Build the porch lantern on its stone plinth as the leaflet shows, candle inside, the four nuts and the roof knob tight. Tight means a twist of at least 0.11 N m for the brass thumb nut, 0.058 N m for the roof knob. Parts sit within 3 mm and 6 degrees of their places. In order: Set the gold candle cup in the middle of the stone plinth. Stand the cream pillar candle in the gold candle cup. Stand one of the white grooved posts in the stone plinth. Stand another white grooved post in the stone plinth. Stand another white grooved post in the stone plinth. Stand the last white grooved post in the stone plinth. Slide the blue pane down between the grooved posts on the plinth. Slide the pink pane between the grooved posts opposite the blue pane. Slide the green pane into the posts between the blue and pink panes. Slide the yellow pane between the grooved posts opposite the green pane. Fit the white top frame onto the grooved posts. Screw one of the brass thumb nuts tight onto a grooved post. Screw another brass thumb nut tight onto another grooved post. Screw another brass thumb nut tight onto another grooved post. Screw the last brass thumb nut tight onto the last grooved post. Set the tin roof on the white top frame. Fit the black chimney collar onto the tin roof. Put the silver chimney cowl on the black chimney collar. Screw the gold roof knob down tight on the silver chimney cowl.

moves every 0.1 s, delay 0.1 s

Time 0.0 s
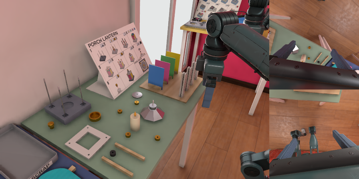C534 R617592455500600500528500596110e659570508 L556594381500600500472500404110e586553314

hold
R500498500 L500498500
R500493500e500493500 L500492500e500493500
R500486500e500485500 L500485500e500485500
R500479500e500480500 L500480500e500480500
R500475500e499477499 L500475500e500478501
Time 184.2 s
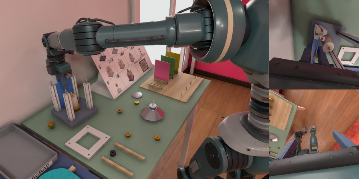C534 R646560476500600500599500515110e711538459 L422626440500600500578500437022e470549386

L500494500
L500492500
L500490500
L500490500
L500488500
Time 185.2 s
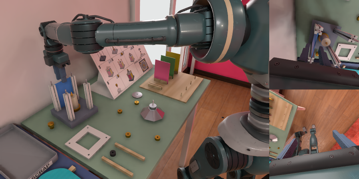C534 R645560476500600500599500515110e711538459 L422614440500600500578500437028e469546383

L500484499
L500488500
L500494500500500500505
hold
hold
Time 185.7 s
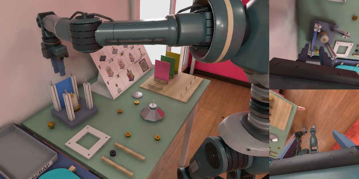C534 R646560476500600500599500515110e711538459 L422607439500600500578500437033e469545382

L509499500
L520498500
L529496498
L534495498500500500503
L537495498
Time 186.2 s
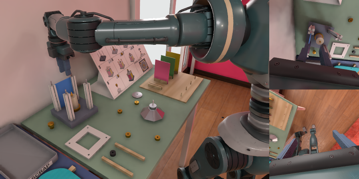C534 R646560476500600500599500515110e711538459 L430606439500600500577500437033e470542376

L537495499500500499494
L536495499
L535495498e502498487
L535496499
L534496501500500500500
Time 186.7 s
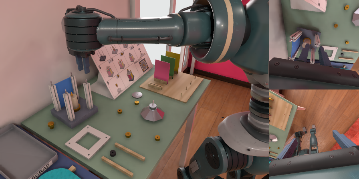C534 R646560476500600500599500515110e711538459 L450603438500600500577500437030e471539367

L533496502
L531496503
L528497504
L525498505
L523499507
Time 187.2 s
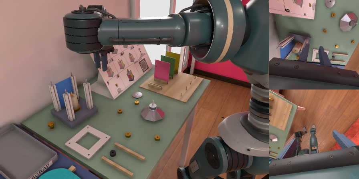C534 R646560476500600500599500515110e711538459 L468601439500600500577501437030e472538365

L521500509
L519499510500499500500
L517499511500498500500
L517500512500496499500
L517500512500494499504
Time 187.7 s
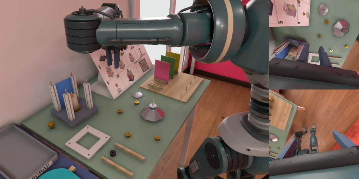C534 R646560476500600500599500515110e711538459 L479601444500600500578501438030e471540370

L517500512500492500500
L516501512500491500500
L516501513500490500500
L517500513500488500500
L516500513500487500500
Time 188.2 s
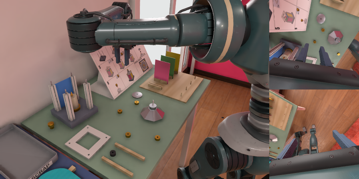C534 R646560476500600500599500515110e711538459 L488601451500600500587500451034e470543378

L515500513500486500500
L515501514500484500500
L515501515500484500500
L515501515500483500500
L515501514500482500500e501502518
